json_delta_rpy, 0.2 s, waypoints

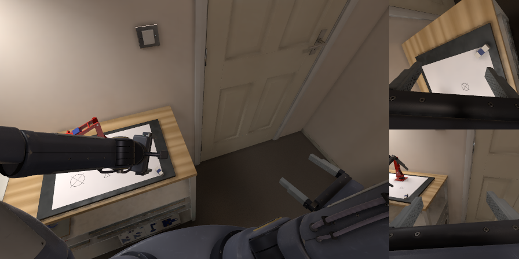R 231 -336 273, 90 39 -19, 41 -91 8, 110. L 435 80 152, 49 -20 -85, -80 28 -53, 110. Base. Camera 47 -14 739, 62 -11 -77, -17 -98 0

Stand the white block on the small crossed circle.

{"right": {"position": {"x": 0.0, "y": -0.2, "z": -0.1}, "rotation": {"roll": 0.0, "pitch": -0.1, "yaw": 0.1}}, "left": {"position": {"x": -7.8, "y": -13.3, "z": -22.2}, "rotation": {"roll": 15.3, "pitch": 1.3, "yaw": -6.9}}}
